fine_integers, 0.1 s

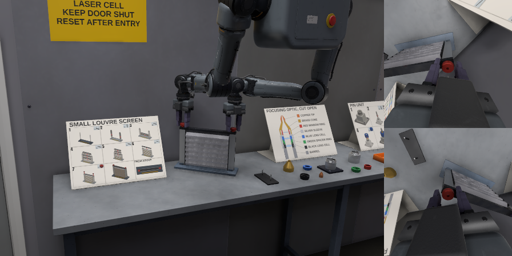R 343 -11 225, 0 0 -100, 26 97 0, 40. L 529 154 224, 0 0 -100, 94 33 0, 39. Base. Camera -867 986 643, 82 -52 -26, -53 -85 2
34274,-1140,22450,4045,31139,51,3956,52934,15352,22379,18172,25605,-31,3861,0,0,0

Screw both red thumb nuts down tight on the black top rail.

34260,-1115,22434,4165,31122,50,1356,52951,15359,22376,18309,25510,-15,1361,7,-2,0
